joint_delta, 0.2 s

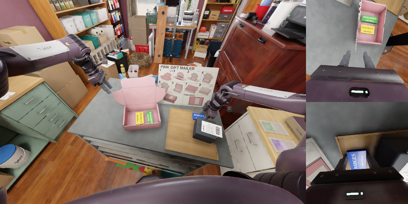R joints 95 67 -123 83 -55 13 38, 479 -425 22, 6 17 -98, -94 35 0, 57. L joints 113 19 -137 54 -57 60 -137, 634 181 229, -10 -36 -93, -100 2 10, 40. Torso joints 789. Base. Head -9 49. Camera 134 -13 647, 65 -10 -75, -15 -99 0

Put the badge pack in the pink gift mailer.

R516506503508479496495494 L500501500501500499500500 B500500500
